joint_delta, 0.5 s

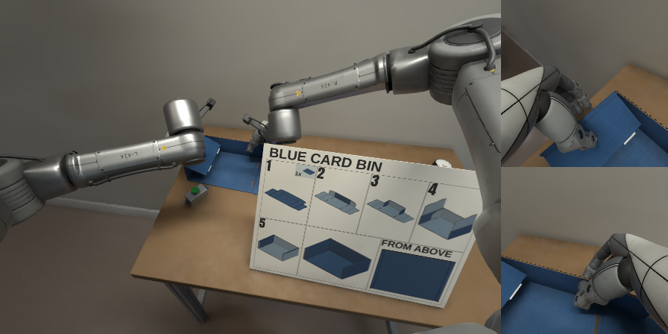R joints 89 49 -102 94 -133 43 -53, 701 -97 887, 16 47 -87, 91 -40 -5, 0, tips 19 45 120, 19 59 122, 7 48 68, -11 47 59. L joints 64 37 -71 105 37 -93 134, 697 79 905, 17 -31 -94, -66 -74 12, 38, tips 14 -22 134, 25 -76 135, 6 -76 135, -11 -77 131. Torso joints 708. Base. Head -9 47. Camera 132 -12 1406, 67 -10 -73, -15 -99 0

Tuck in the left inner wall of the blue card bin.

R488496502496486497512500t502523489i505477484m500499501r500500501 L500474475488477468519494t501497500i500504500m500504500r500504500 T499 B500500500
